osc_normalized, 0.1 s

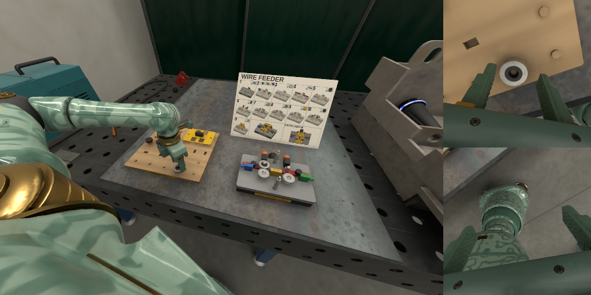R 334 -194 333, 0 0 -100, 0 -100 0, 110. L 347 388 62, 1 0 -100, -25 -97 0, 53. Base. Head 35 44. Camera 144 48 497, 59 41 -70, 57 -82 0

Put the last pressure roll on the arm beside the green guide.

[0.000, 0.000, 0.000, 0.000, 0.000, 0.000, -1.00, -0.003, 0.005, -0.001, 0.001, 0.002, -0.004, 0.04, 0.000, 0.000, 0.000, 0.000, 0.000]
